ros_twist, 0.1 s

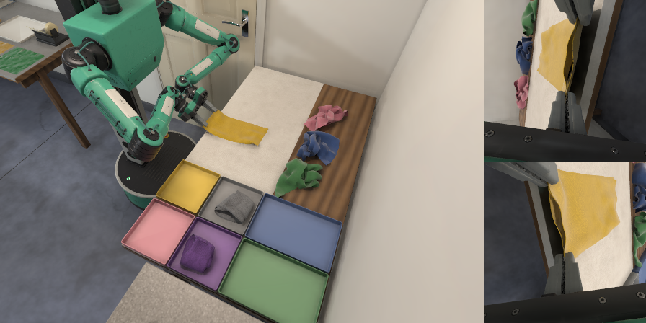R 436 -24 36, 74 12 -66, 66 0 75, 2. L 432 84 34, 91 -12 -40, -41 0 -91, 2. Base. Camera 1021 -842 1013, -26 56 -79, 91 42 0

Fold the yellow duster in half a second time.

right_twist: {linear: {x: 0.013, y: 0.001, z: 0.060}, angular: {x: -0.01, y: 0.21, z: 0.00}}
right_gripper: {position: 0.000}
left_twist: {linear: {x: 0.016, y: 0.000, z: 0.071}, angular: {x: 0.00, y: 0.65, z: 0.00}}
left_gripper: {position: 0.003}
cmd_vel: {linear: {x: 0.000, y: 0.000}, angular: {z: 0.00}}
